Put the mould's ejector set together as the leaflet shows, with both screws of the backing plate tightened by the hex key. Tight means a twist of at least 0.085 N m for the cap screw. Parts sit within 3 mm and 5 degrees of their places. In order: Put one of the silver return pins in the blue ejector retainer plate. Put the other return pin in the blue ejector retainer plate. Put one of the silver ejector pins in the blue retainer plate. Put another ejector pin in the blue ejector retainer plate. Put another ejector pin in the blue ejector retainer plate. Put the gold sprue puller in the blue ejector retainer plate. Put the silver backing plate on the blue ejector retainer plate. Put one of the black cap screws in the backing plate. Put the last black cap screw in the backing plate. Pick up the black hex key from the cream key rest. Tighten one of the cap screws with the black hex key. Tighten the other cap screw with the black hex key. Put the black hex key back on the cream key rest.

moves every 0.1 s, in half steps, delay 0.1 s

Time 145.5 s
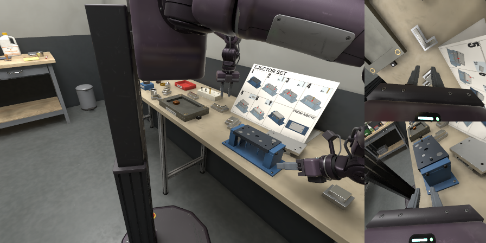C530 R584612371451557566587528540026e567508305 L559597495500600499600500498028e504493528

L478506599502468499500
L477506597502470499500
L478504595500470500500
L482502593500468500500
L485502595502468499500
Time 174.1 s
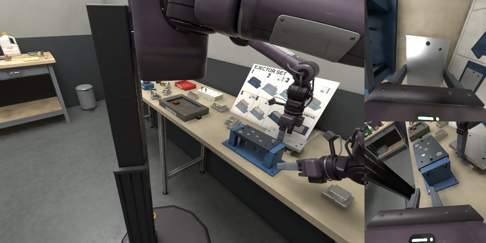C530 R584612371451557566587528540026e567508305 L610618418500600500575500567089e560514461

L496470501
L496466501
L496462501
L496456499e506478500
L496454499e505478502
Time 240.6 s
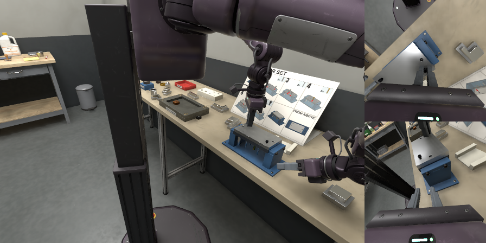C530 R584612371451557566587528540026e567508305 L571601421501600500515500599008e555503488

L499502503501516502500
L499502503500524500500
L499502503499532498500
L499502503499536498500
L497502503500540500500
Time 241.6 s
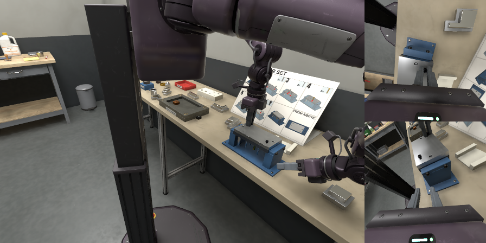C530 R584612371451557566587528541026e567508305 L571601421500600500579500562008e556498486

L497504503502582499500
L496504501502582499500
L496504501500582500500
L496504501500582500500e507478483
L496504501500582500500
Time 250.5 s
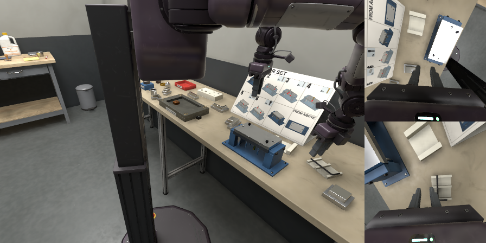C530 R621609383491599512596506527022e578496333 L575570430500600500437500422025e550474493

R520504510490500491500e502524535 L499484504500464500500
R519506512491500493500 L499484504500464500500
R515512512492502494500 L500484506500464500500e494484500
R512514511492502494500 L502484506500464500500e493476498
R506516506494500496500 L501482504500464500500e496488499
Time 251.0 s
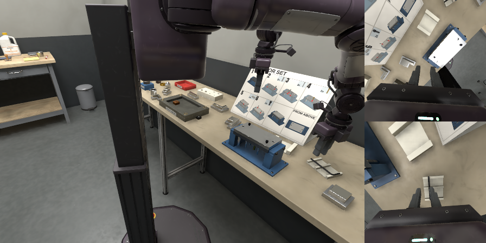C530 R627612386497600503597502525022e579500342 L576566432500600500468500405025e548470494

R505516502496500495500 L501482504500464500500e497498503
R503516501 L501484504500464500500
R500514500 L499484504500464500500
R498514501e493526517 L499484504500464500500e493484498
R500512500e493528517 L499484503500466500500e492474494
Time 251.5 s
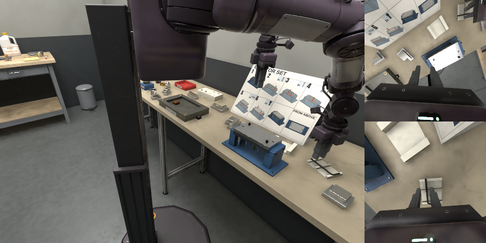C530 R628616387500600501597500525022e578504348 L577562433500600499502499400025e546468496

R497510499e498522518 L499486503500470500500
R499504498e496514514 L499488503500474500500
R497504499 L499490503500482500500
L499494503502488499500
L498496501502492499500
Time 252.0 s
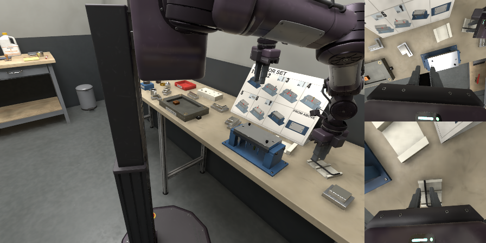C530 R629619387500600501597500525022e577508350 L577559434500600499526499404025e544465496

hold
hold
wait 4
R496496499 L497500497
hold
hold
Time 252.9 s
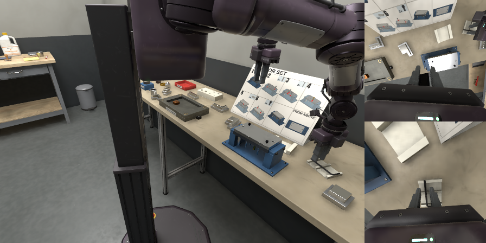C530 R629619388500600501597500525022e577508349 L577559434500600500529500404025e544465496

hold
R497502499 L497498499
R497506499
R496508499
R496510499
R496510499
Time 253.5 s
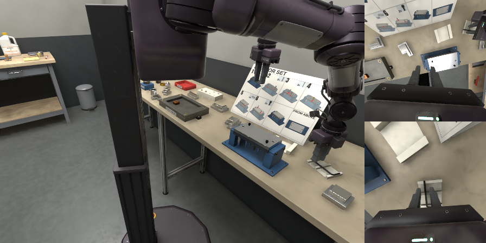C530 R629620388500600501597500525022e577509350 L577559434500600500529500404025e544465496

R496510499
R496510499
R497510499
R497508497
R495508498
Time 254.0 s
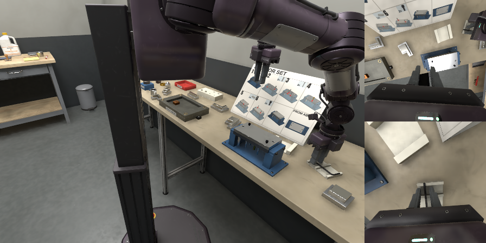C530 R629624388500600501597500525022e576512353 L577559434500600500529500404025e544465496

R495506498
R495502498
hold
R497498497
hold
hold
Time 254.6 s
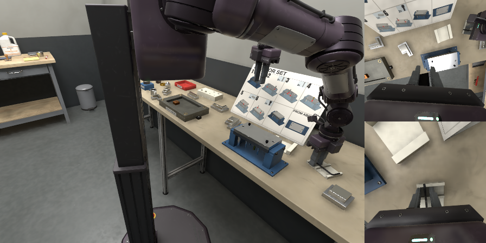C530 R629625388500600501597500525022e575513353 L577559434500600500529500404025e544465496

hold
R496498499500502500478
hold
hold
hold
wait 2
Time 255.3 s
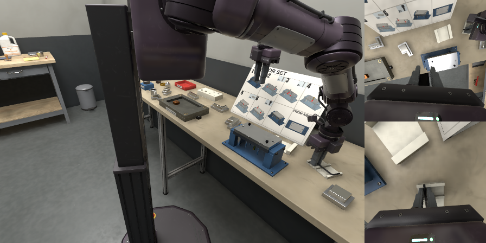C530 R629625388500600501597500525005e575513354 L577559434500600500529500404025e544465496

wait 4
R497494497
R497492497
R495488498
R495486498
R497486497
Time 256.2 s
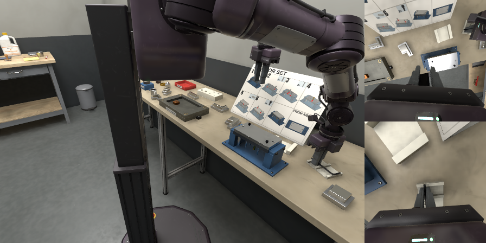C530 R629624388500600501597500525005e576512353 L577559434500600500529500404025e544465496

R495488498
R495488498
R496486499
R496486499
R496490499
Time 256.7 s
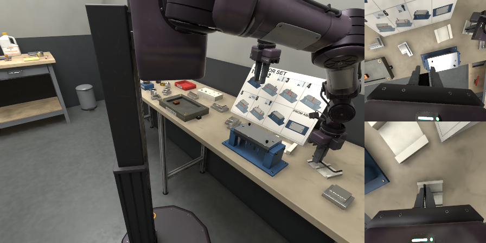C530 R629621388500600501597500525005e577510351 L577559434500600500529500404025e544465496

R497494497
R497494497
hold
hold
R496498499
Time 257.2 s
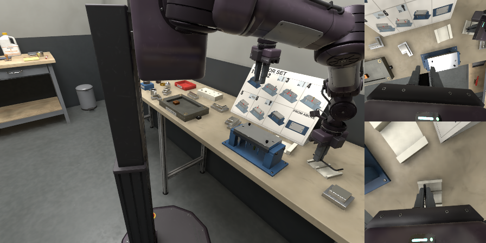C530 R629620388500600501597500525005e577509350 L577559434500600500529500404025e544465496

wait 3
R495494498500506500500 L499498496
R493488498503512501500 L502498493500502500500
R490480497505520502500 L506498492
R490472495505530502500 L505498490
R488468496506534504500 L505498490500502500500
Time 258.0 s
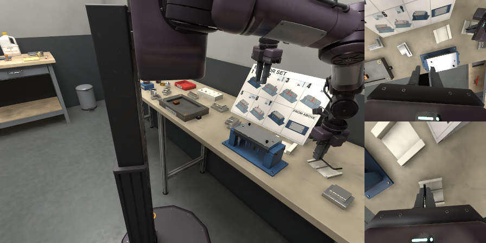C530 R628617388499600503599501513005e577507347 L579558433500600500528500404025e545465495

R486470496508534504500 L507500489
R484470497508534504500 L507500491500502500500
R485468499506534504500 L506498492
R487470500506534506500 L506496492499502498500
R487476500508532510500 L506496492
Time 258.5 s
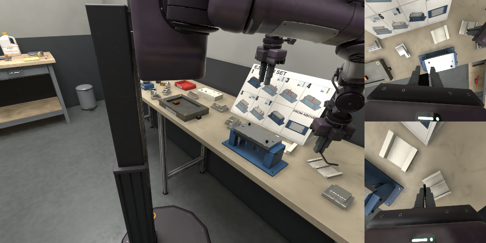C530 R625609387497599510598505480005e578504336 L581558430500600500526500403025e547465492

R486480503507532513500 L506498492500502500500
R487482505507532513500 L506498494
R487482505508532512500 L506498494500502500500
R485480505508530512500 L506496492
R485480505506532511500 L505496490
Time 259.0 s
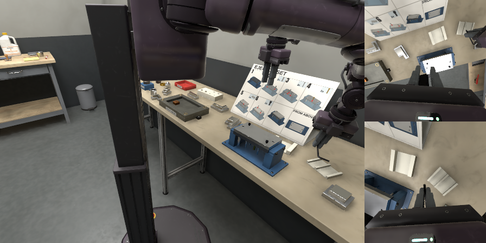C530 R623603388491598519586518452005e577505330 L583558428500600500524500403025e548465490

R484482508507532513500 L506498492500502500500
R486484507508530512500 L506498494
R487486511508530512500 L506498494500502500500
R489486510507532514500 L506498492
R486486509508530516500 L506498492
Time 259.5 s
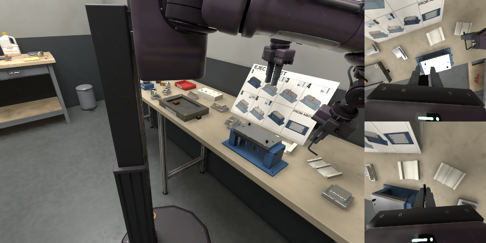C530 R620599391487595529565531430005e575506325 L586558426500600500523500403025e550464487

R487486507510530516500 L506498492499502498500
R488486508510530516500 L506498492
R486486509510530516500 L506498492500502500500
R487486511510530516500 L506498494
R486488509509528514500 L506498494500502500500
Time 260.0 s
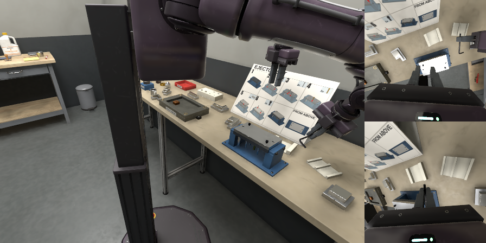C530 R617596393483589542536545419005e573510319 L588557423500600500521500402025e551465484

R488486508509528514500 L506498494
R488486508508530516500 L506498494500502500500
R489484510508530516500 L506498494
R487484511509528520500 L504498492500502500500
R487486511510524522500 L504498492
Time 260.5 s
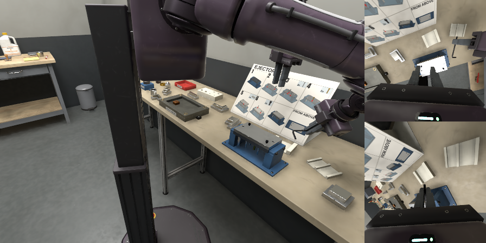C530 R615592395484583554505555417005e569514313 L591557421500600500520500402025e552465481

R487486511511522524500 L506498492
R487486511511522526500 L506498494499502498500
R487486511511520526500 L506496494
R487488511511520524500 L506496494500502500500
R489486512511522524500 L504496494
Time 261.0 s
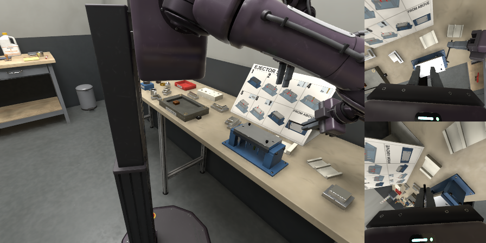C530 R612589398478572566474561425005e567518311 L593557419500600500518500402025e553465479

R487488511511522526500 L504498494500502500500
R487488511511522526500 L506498494
R488490513511522524500 L506498494500502500500
R488490515512520523500 L506498492
R488490515513520525500 L504498492500502500500
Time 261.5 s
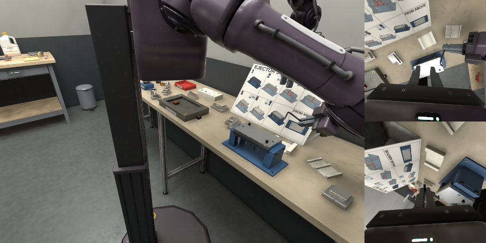C530 R609586401477559578445558440005e563524308 L596556417500600500516500401025e555465475

R488490515512518528500 L504498494
R486490515512516528500 L507498495499502498500
R486490515514514527500 L507498495
R488490513516512528500 L506496494500502500500
R488490513516512528500 L506496492
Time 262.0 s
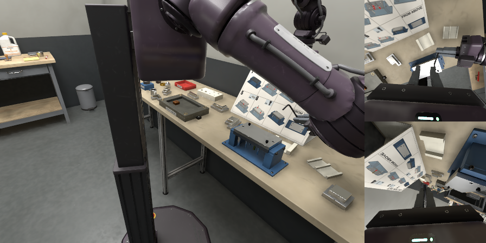C530 R607584404477542588423547457005e559530308 L598556414500600500515500401025e555465473

R488490513516512528500 L506498492
R489490510514512529500 L504498494500502500500
R489488510514512529500 L504498494
R489488512516512528500 L506496494499502498500
R490488514516512528500 L506498494
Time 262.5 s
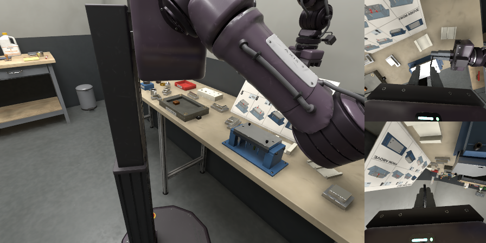C530 R605582407479522595408528473005e555537309 L600556412500600500513500401025e556465469

R490488514517512530500 L506498494500502500500
R489490512516512528500 L504498494
R491492510513510525500 L502496495
R493492509511508519500 L503498497
R494492506507506514500 L502498499499502498500
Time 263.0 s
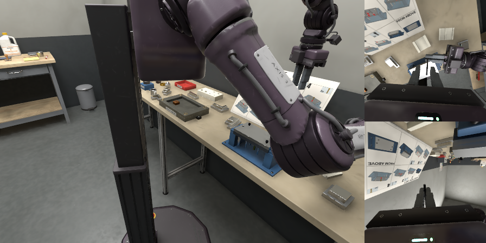C530 R603579410485504599401506485005e548544311 L603555410500600500512500401025e557465466

R494494506506504511500 L500498500
hold
hold
R498498501
hold
hold
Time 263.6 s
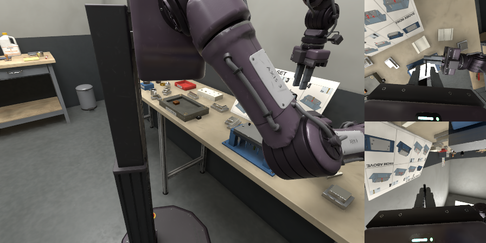C530 R603579411488499599401500488005e546547311 L603555409501600500511500401025e557465465

hold
hold
hold
hold
R496498506 L498498505
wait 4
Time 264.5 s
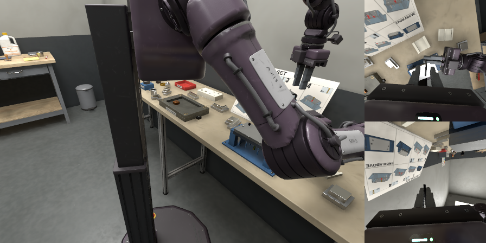C530 R602579411488499599401500488005e546547312 L603555410501600500511500401025e557465465

L496502501
L496506501
L494510502
L494514500
L494514500e504506492
L494514500e503504490
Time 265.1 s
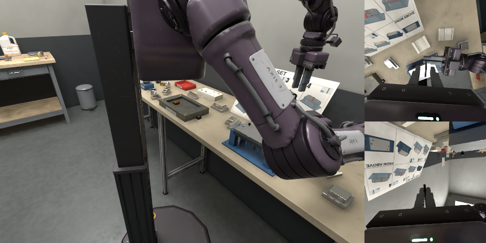C530 R602579411488499599401500488005e546547312 L603558409501600500511500401025e558466465

L496514499
L496514499
L496514501
L496514501
L496514501
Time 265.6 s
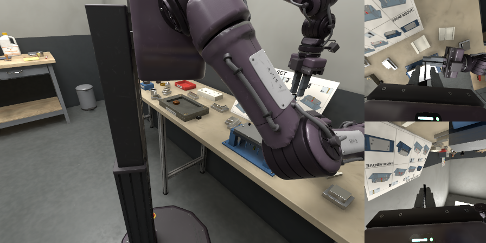C530 R602579411488499599401500488005e546547312 L602562409501600500511500401025e558468465

L496514501
L496512501
L496510501
L497506503
L497504503
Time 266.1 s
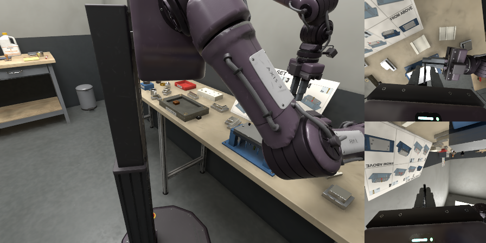C530 R602579411488499599401500488005e546547312 L602566409501600500511500401025e559470464

hold
hold
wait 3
L498498501498500501494
hold
L497498503500500500500
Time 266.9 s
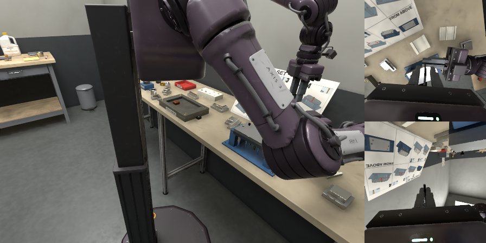C530 R602579411488499599401500488005e546547312 L602566408500600500511500401025e559470464

hold
L496500501500500500494
hold
L496498501500500500494
hold
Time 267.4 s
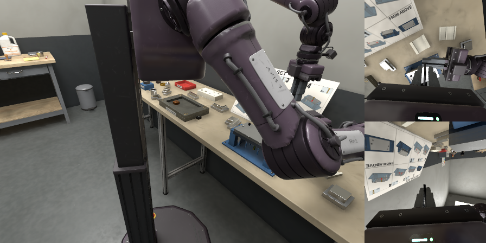C530 R602579411488499599401500488005e546547312 L602567408500600500511500401015e559470464

L497498503500500500497
hold
L496498501500500500497
hold
hold
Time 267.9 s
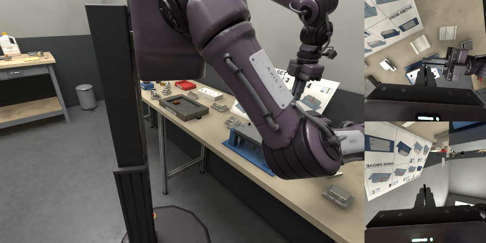C530 R602579411488499599401500488005e545547312 L602566409500600500511500401004e559470464

L497500503500500500504
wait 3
L496498501
hold
hold
R498498501500500500521
hold
R497498503
hold
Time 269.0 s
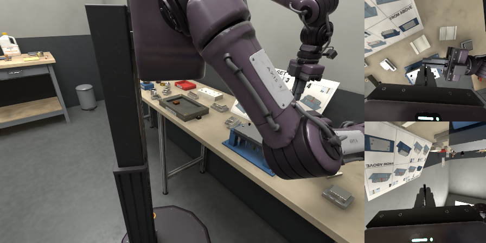C530 R602579411488499599401500488007e546547312 L602566408500600500511500401004e559470464

hold
R496498501
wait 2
R498498488
R500500477499500498500
R499502475493496487500
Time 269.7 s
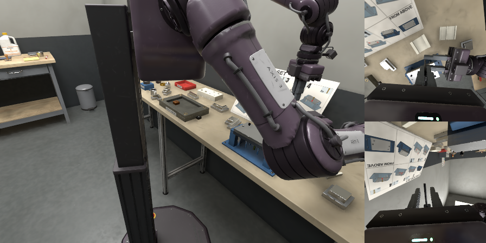C530 R603579409488499599401500488026e546547311 L602566409500600500511500401004e559470464

R497502480488490477500
R498502484484488472500
R501506485483488470500
R504506486483488470500
R504506486483488470500
